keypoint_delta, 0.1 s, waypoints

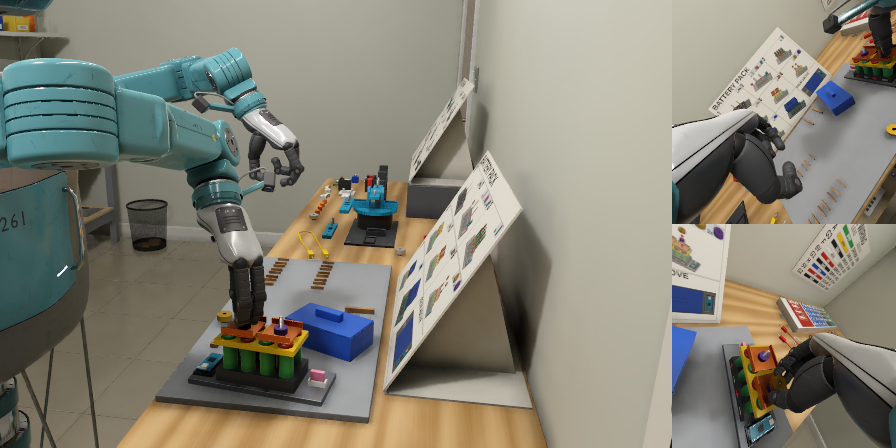R -113 332 720, 1 100 0, 39 0 -92, 18, tips 13 29 125, 24 63 125, 6 62 125. L -104 244 1054, -1 100 1, -92 -1 39, 12, tips 18 -28 107, 18 -66 108, 6 -44 74. Camera 442, 1 28 96, 100 -2 0

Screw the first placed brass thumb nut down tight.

R502500500496500505499500495t501497500i500503500m500502500 L500500500500500500500499499t500500500i500501500m500500500
